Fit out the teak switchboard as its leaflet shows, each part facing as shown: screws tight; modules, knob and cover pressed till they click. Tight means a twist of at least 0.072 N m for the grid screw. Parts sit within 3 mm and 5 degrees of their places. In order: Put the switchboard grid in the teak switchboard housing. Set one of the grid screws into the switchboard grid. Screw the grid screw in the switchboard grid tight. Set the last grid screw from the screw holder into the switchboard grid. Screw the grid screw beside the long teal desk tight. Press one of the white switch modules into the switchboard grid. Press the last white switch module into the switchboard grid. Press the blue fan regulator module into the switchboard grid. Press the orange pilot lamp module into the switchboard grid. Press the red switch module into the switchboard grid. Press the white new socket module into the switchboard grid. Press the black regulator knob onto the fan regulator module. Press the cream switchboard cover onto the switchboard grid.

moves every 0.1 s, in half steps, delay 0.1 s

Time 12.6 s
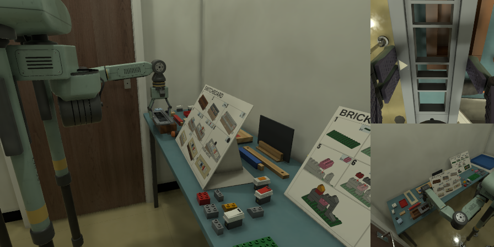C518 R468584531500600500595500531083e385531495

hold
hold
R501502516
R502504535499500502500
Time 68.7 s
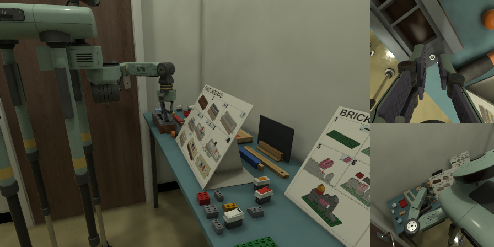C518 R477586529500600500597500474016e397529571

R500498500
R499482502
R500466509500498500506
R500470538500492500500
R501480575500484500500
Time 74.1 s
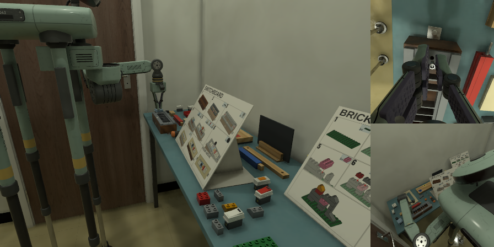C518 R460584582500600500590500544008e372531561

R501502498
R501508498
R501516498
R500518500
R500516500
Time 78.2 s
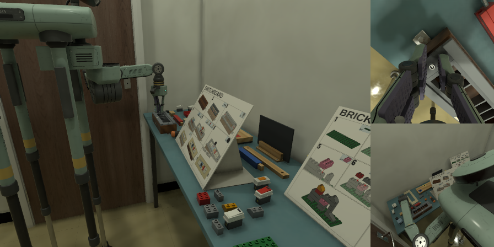C518 R461589582500600500595500469014e374536562

R494500499500394500500
R496500500500406500486
R500500500500478500500
R504500502500558500500
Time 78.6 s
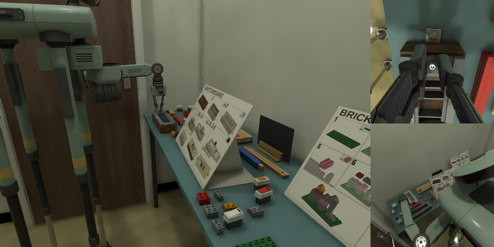C518 R460589582499600500591500541014e373534561

R506500501500598500500
R506500501500606500500
R505500498500606500500
R505500498500604500500
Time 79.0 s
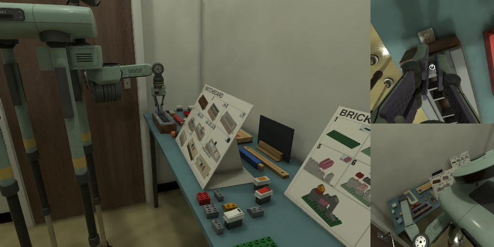C518 R461589582499600500599501486008e373535562

R506500497498608499500
R504500497498592499514
R501500498500520500506e502508501
R499500502500442500500
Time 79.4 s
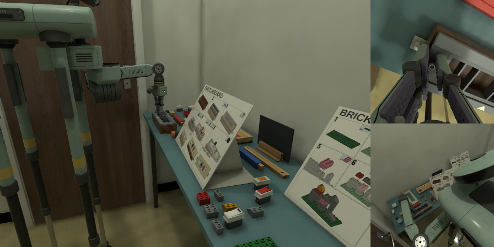C518 R462590581500600500564500423008e374537563

R496500503501402498500
R494500503501394498500
R492500502500394500500
R495502502500394500500
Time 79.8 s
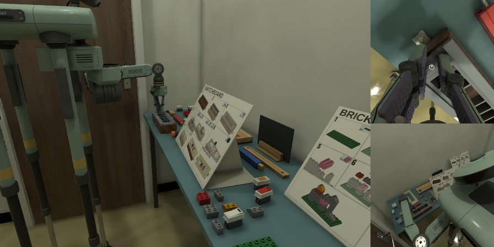C518 R461589582500600500595500469014e373536562

R496502500500394500500
R495500497498410499486
R498500499500480500500
R504500502500556500500
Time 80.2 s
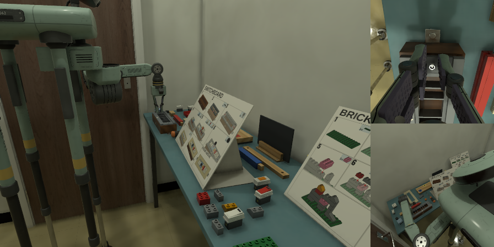C518 R460589582500600500592500540014e372533561

R506500501500598500500
R507500499500606500500
R505500498500606500500
R506500497500604500500
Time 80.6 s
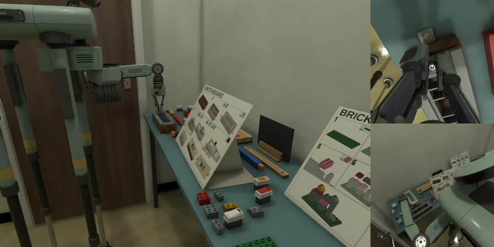C518 R461590582500600500599500486008e373535562

R505500496500608500500e503520504
R505500496500602500500
R502500496500564500500
R501500498500524500500
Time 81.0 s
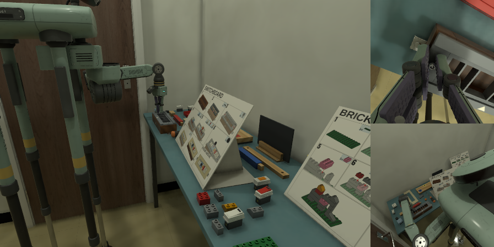C518 R462590581500600500563500422008e374538563

hold
hold
R499500502500456500514
R496500503498414499506
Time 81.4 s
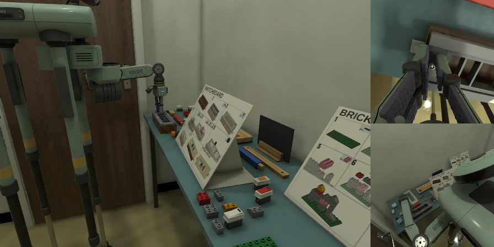C518 R462590581500600501554501416008e374538563

R495500504498396499500
R494500503500394500500
R495500502500394500500
R494500499500394500500
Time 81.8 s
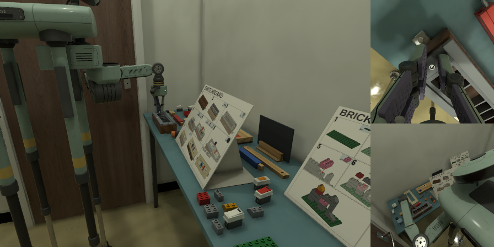C518 R461589582500600500595500469014e373536562

R494500499500396500500
R496500500500408500486
R500500500500480500500
R504500502500556500500
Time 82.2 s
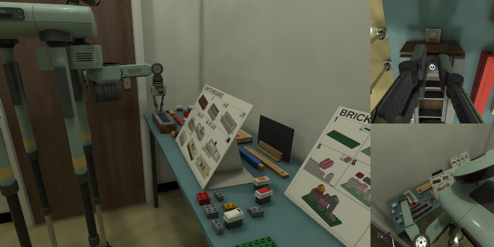C518 R460589582500600500592500540014e372534561

R506500501500598500500
R506500501500606500500
R505500498500606500500e503518504
R505500498500608500500
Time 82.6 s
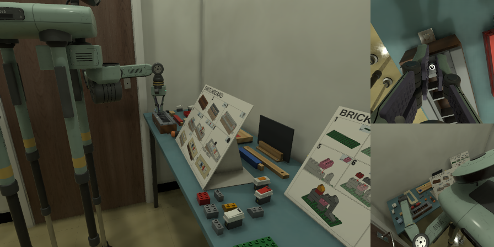C518 R461590582500600500599500487008e373535562

R506500497500606500500
R505500496500592500514
R501500498500520500506
R496500503500442500500
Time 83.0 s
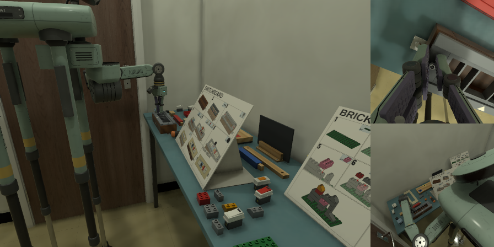C518 R462590581500600500564500423009e374538563

R495500504500402500500
R494502503500394500500
R495502502500394500500
R493502501500394500500
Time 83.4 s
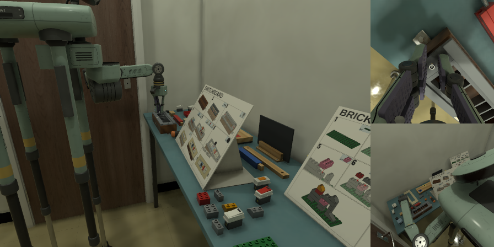C518 R461589582500600500595500469014e374536562

R496502500500392500500
R496502500500408500486
R498502499500480500500
R502500501500556500500e504512502
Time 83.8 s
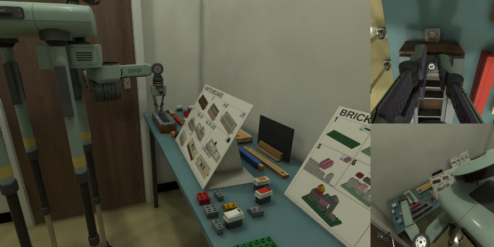C518 R460589582500600500591500541013e373534561

R506500501500598500500
R506500501500606500500
R507500499500608500500
R505500498500608500500
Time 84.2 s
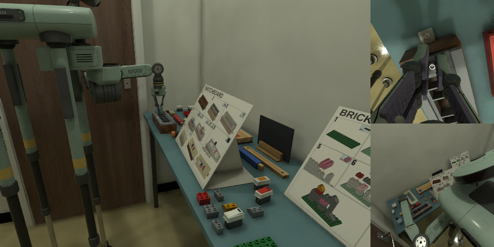C518 R461590582500600500599500487008e373536562

R506500497500606500500
R504500497500592500514
R501500498500522500505
R497500501500444500500
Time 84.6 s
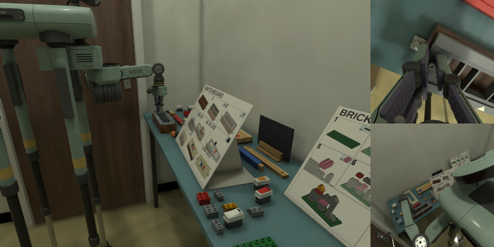C518 R462590581500600500565500424009e374538563

R496502503500402500500
R495502504500396500500e496498498
R495502502500394500500
R493502501500394500500
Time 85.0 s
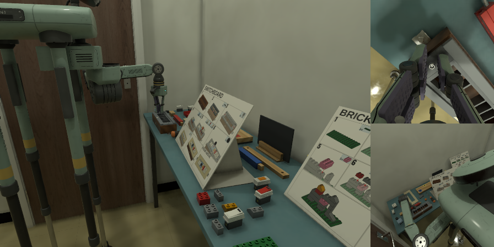C518 R461589582500600500595500469013e374536562

R494502499500394500500
R496502500500408500487
R500502500500478500500
R504502500500556500500
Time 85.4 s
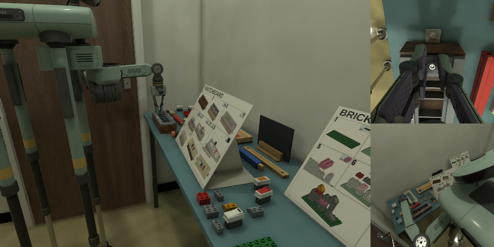C518 R460589582500600500591500541013e372534561

R506500501500598500500
R506500501500608500500
R505500498500606500500
R505500498500608500500
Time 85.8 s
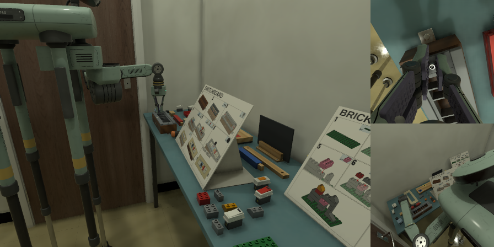C518 R461590582500600500599500487008e373536562

R506500497500606500500
R505500496500600500500
R502500496500564500500
R501500498500524500500
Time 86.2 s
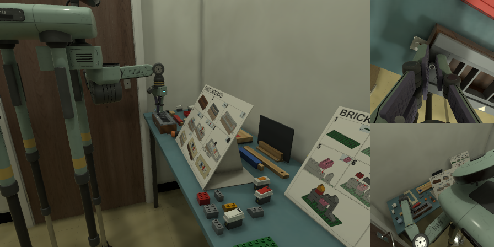C518 R462590581500600500563500422008e374537563

hold
hold
R499500502500456500514
R496500503500414500506e496498498
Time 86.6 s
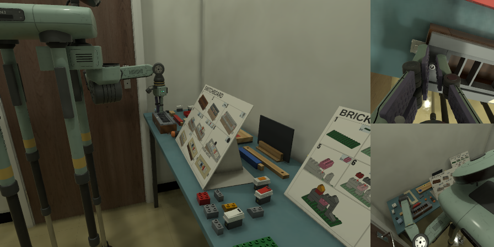C518 R462590581500600500554500416008e374538563

R496500503500398500500
R494502503500396500500
R494502503500392500500
R495502502500392500500
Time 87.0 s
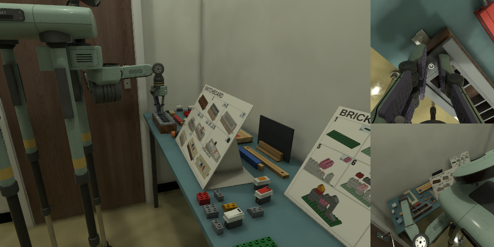C518 R461589582500600500595500468014e374536562

R496502500500394500500
R494502499500410500486
R498502499500478500500
R502502501500558500500
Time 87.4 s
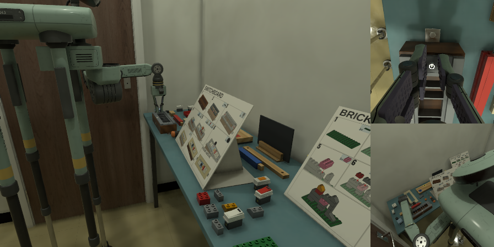C518 R460589582500600500591500541014e372534561

R506500501500598500500
R506500501500606500500
R507500499500606500500e504518505
R505500498500606500500
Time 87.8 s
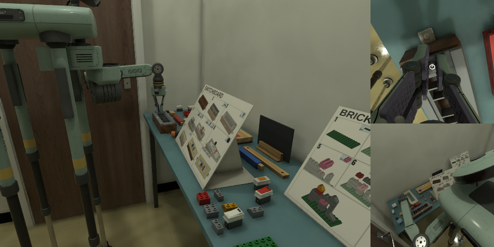C518 R461590582500600500599500486008e373535562

R506500497500608500500
R504500497500590500514
R501500498500520500506
R499500502500442500500
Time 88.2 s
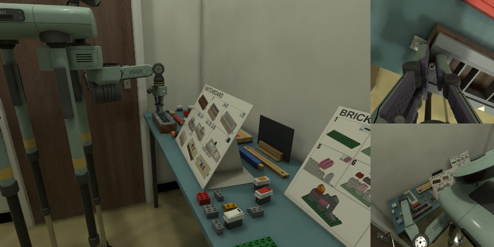C518 R462590581500600500565500424008e374538563

R495502504500404500500
R494502503500394500500
R494504503500392500500
R494508503500392500500e493500496
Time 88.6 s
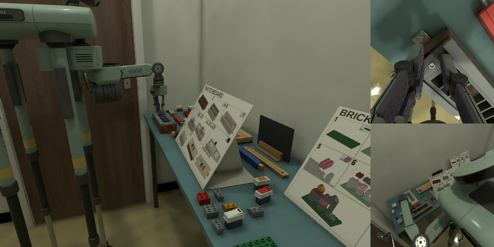C518 R461589582500600500595500468022e373536562

R496504500500392500500
R495502497500410500486
R498502499500478500500
R504502502500556500500
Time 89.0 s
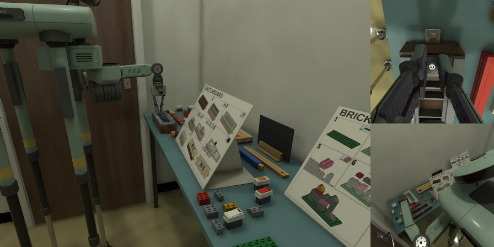C518 R460590582500600500592500540011e372535561

R506502501500598500500
R507500499500606500500
R505500498500608500500
R505500498500608500500
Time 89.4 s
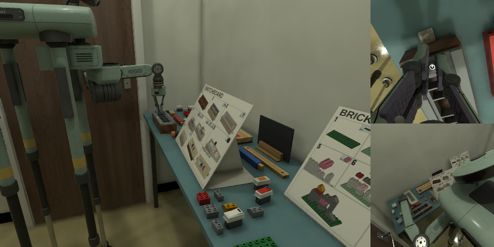C518 R461590582500600500599500488008e373536562

R505500496500608500500
R505500496500594500514
R501500498500520500506
R497500501500442500500
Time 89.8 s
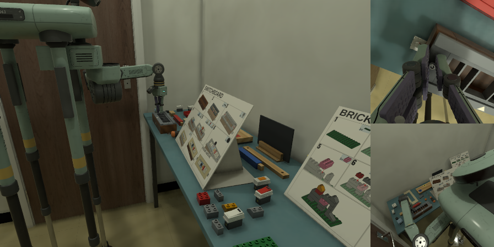C518 R462590581500600500564500423008e374538563

R495502504500402500500e496500498
R494502503500394500500
R494502503500392500500
R496502500500394500500
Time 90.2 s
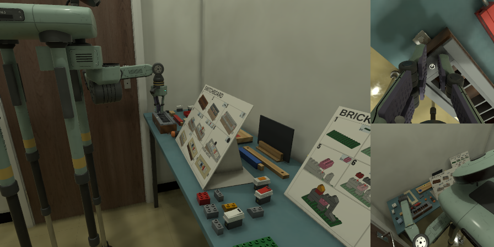C518 R461589582500600500595500469014e373537562

R496502500500394500500
R496502500500408500486
R498502499500478500500
R503502499500556500500
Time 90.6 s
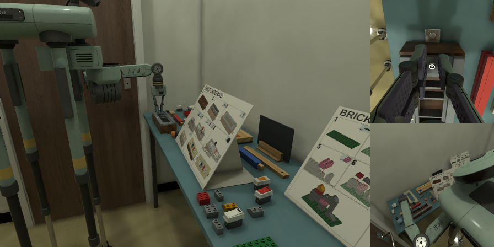C518 R460589582500600500592500540014e372535561

R506502501500600500500
R506502501500608500500
R507502499500608500500
R505502498500606500500
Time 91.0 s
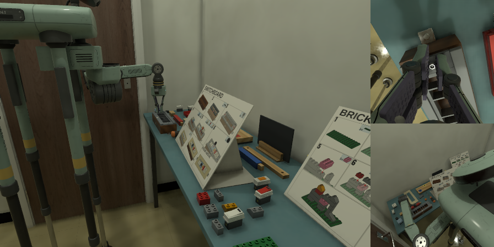C518 R461590582500600500599500487008e373536562

R506502497500606500500
R505502496500598500500
R504502497500562500500
R501502498500526500500
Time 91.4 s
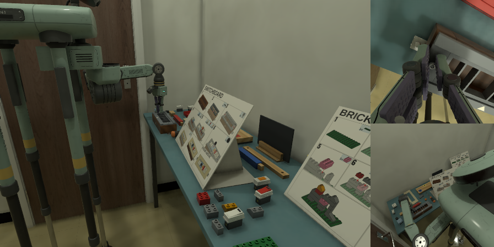C518 R462590581500600500564500423008e374537563

hold
hold
R499502502500456500514
R498502504500414500506e498500499
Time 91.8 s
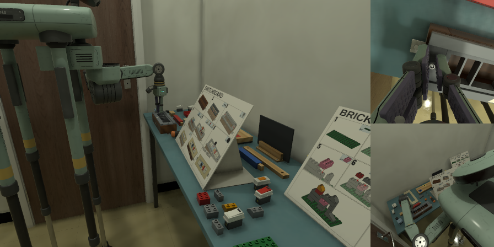C518 R462590581499600500554500416008e374538563

R495502504501394498500
R494502503501392498500
R494502503500392500500
R496502500500394500500
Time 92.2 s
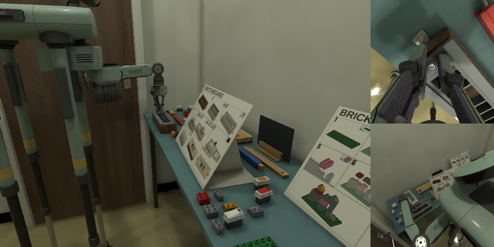C518 R461589582500600500595500468014e373537562

R496502498500394500500
R495502497500406500486
R498502499500480500500
R504502502500558500500
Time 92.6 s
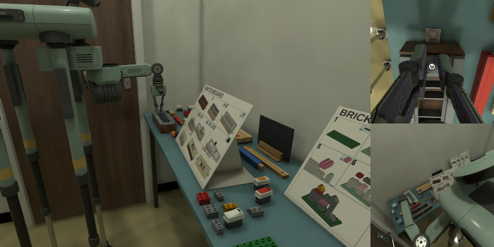C518 R460589582500600500591500541014e372534561

R505502503500596500500
R506502501500608500500
R507502499500610500500
R505502498500608500500e504520505
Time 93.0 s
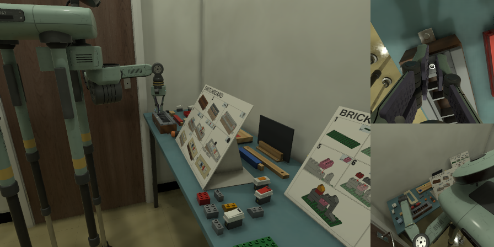C518 R461590582500600500599500488008e373536562

R506502497500608500500
R504502497500592500514
R503502499500522500506
R498502504500442500500
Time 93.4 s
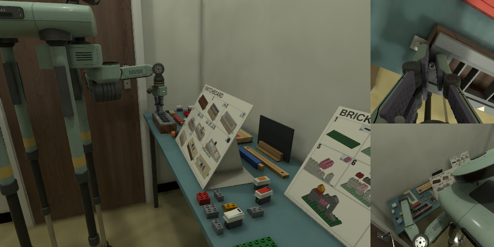C518 R462590581500600500565500424009e374538563

R495502504500402500500
R493502505500392500500
R494502503500392500500
R495502502500392500500
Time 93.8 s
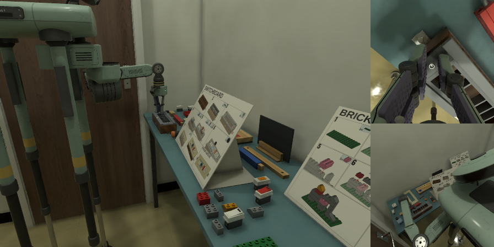C518 R461589582500600500595500468014e374537562

R494502499500392500500
R495504497500406500493
R497504501500478500486
R504502502500558500500
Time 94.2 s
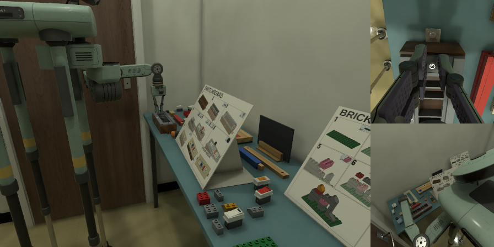C518 R460589582500600500591500541014e372534561

R506502501500600500500e509514505
R507502499500608500500
R505502498500606500500
R506502497500610500500
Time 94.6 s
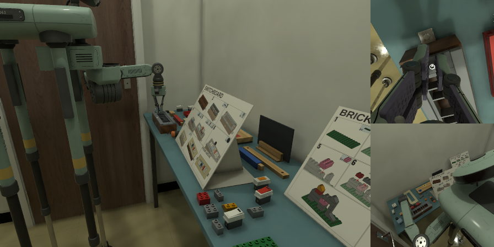C518 R461590582500600500599500488008e373536562

R506502497500608500500
R505502496500596500514
R501502498500522500506
R497502501500444500500
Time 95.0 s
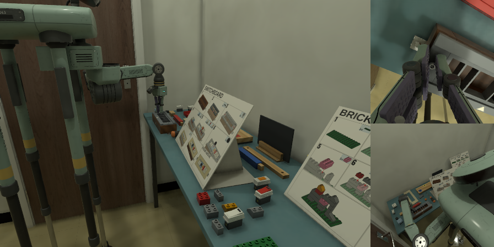C518 R462590581500600500565500424009e374538563

R495502504500404500500e496498498
R495504504500396500500
R494504503500394500500
R495504502500394500500
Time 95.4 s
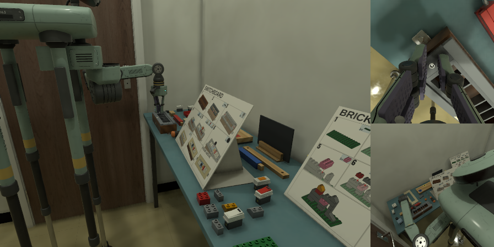C518 R461589582500600500595500469014e374537562

R496504500500394500500
R496504498500408500486
R498504499500478500500
R503504499500556500500
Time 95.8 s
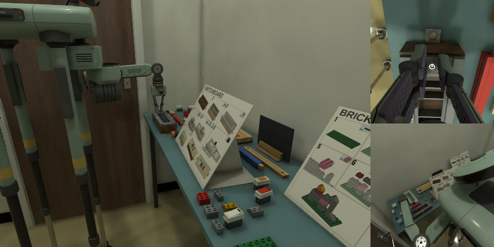C518 R460589582500600500591500541014e372534561

R506504501500598500500
R506504501500608500500
R506502501500610500500
R507502499500610500500e504520505
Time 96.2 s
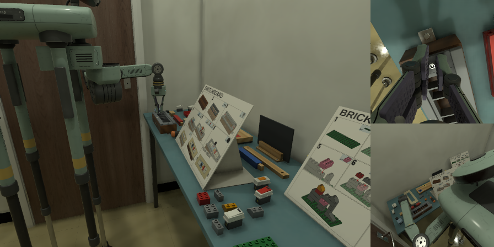C518 R461590582500600500599500488009e373536562

R505502498500610500500
R506502497500600500500
R504502497500566500500
hold
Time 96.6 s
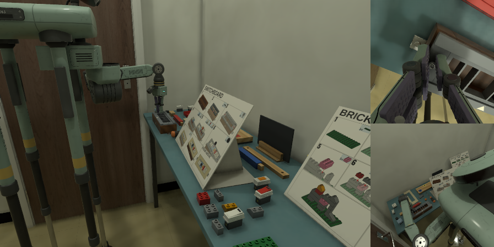C518 R462590581500600500564500423008e374539563

hold
hold
R499502502501458498515
R498502504501416498506
